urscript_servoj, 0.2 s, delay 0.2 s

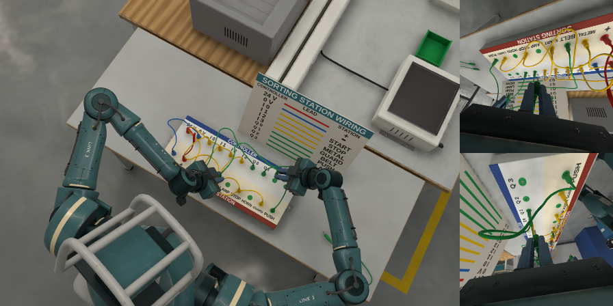R joints 74 51 -86 87 118 -63 -71, 490 -168 186, -6 64 -77, -100 -8 0, 10. L joints 96 23 -110 130 49 -68 88, 378 -1 214, 47 -27 -84, 50 87 0, 11. Torso joints 479. Base. Camera 127 -173 1511, 25 13 -96, 49 -87 1
servoj([1.2874, 0.8969, -1.4986, 1.5215, 2.0569, -1.1067, -1.2327]) # right
rq_move(231) # right
servoj([1.6829, 0.4078, -1.9234, 2.2617, 0.8474, -1.1913, 1.5355]) # left
rq_move(230) # left
set_torso([0.479])
set_base([0.000, 0.000, 0.0000])

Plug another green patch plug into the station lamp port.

servoj([1.2112, 0.8553, -1.5239, 1.4196, 2.0799, -1.0556, -1.3499]) # right
rq_move(255) # right
servoj([1.6853, 0.4086, -1.9215, 2.2627, 0.8505, -1.1913, 1.5342]) # left
rq_move(254) # left
set_torso([0.478])
